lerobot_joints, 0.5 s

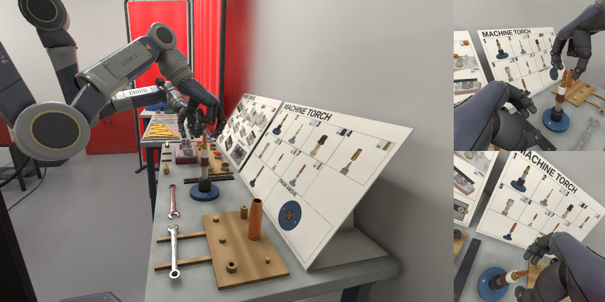R joints -7 33 -33 94 -11 -101 51, 509 -36 194, -3 2 -100, 96 -28 -4, 43, tips 15 18 124, 24 76 125, 6 76 125, -10 40 66, -21 39 59. L joints 16 13 0 88 59 -83 -27, 479 111 151, -12 -66 -74, -90 39 -20, 25, tips 15 -27 124, 23 -67 126, 6 -67 126, -10 -40 66, -21 -40 59. Torso joints 754. Base. Camera 432 -605 328, 23 92 -32, 97 -23 4
{"right_j1.pos": -6.6, "right_j2.pos": 33.4, "right_j3.pos": -32.6, "right_j4.pos": 93.6, "right_j5.pos": -10.6, "right_j6.pos": -100.8, "right_j7.pos": 50.6, "right_grip.pos": 45, "right_thumb_x.pos": 14.9, "right_thumb_y.pos": 17.7, "right_thumb_z.pos": 124.1, "right_index_x.pos": 24.2, "right_index_y.pos": 76.0, "right_index_z.pos": 125.1, "right_middle_x.pos": 6.4, "right_middle_y.pos": 76.3, "right_middle_z.pos": 125.3, "right_ring_x.pos": -10.0, "right_ring_y.pos": 39.9, "right_ring_z.pos": 66.1, "right_little_x.pos": -21.1, "right_little_y.pos": 39.4, "right_little_z.pos": 59.3, "left_j1.pos": 15.8, "left_j2.pos": 13.0, "left_j3.pos": -0.4, "left_j4.pos": 88.0, "left_j5.pos": 59.2, "left_j6.pos": -82.6, "left_j7.pos": -26.8, "left_grip.pos": 26, "left_thumb_x.pos": 14.6, "left_thumb_y.pos": -26.8, "left_thumb_z.pos": 124.5, "left_index_x.pos": 23.4, "left_index_y.pos": -66.7, "left_index_z.pos": 125.6, "left_middle_x.pos": 5.8, "left_middle_y.pos": -67.4, "left_middle_z.pos": 125.7, "left_ring_x.pos": -10.2, "left_ring_y.pos": -40.4, "left_ring_z.pos": 65.8, "left_little_x.pos": -21.4, "left_little_y.pos": -39.5, "left_little_z.pos": 59.3, "t1.pos": 754.2, "forward.pos": 0.0, "left.pos": 0.0, "turn_left.pos": 0.0}

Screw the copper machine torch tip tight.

{"right_j1.pos": -0.7, "right_j2.pos": 31.1, "right_j3.pos": -33.0, "right_j4.pos": 98.4, "right_j5.pos": -1.8, "right_j6.pos": -93.6, "right_j7.pos": 32.1, "right_grip.pos": 55, "right_thumb_x.pos": 14.8, "right_thumb_y.pos": 12.6, "right_thumb_z.pos": 124.1, "right_index_x.pos": 23.2, "right_index_y.pos": 81.2, "right_index_z.pos": 125.0, "right_middle_x.pos": 6.5, "right_middle_y.pos": 79.9, "right_middle_z.pos": 125.3, "right_ring_x.pos": -10.4, "right_ring_y.pos": 40.4, "right_ring_z.pos": 65.7, "right_little_x.pos": -20.8, "right_little_y.pos": 39.3, "right_little_z.pos": 59.2, "left_j1.pos": 15.8, "left_j2.pos": 13.0, "left_j3.pos": -0.4, "left_j4.pos": 88.0, "left_j5.pos": 59.2, "left_j6.pos": -82.6, "left_j7.pos": -26.8, "left_grip.pos": 26, "left_thumb_x.pos": 14.3, "left_thumb_y.pos": -26.2, "left_thumb_z.pos": 124.5, "left_index_x.pos": 23.4, "left_index_y.pos": -66.6, "left_index_z.pos": 125.7, "left_middle_x.pos": 5.8, "left_middle_y.pos": -67.5, "left_middle_z.pos": 125.7, "left_ring_x.pos": -10.3, "left_ring_y.pos": -40.4, "left_ring_z.pos": 65.8, "left_little_x.pos": -21.1, "left_little_y.pos": -39.6, "left_little_z.pos": 59.3, "t1.pos": 754.2, "forward.pos": 0.0, "left.pos": 0.0, "turn_left.pos": 0.0}
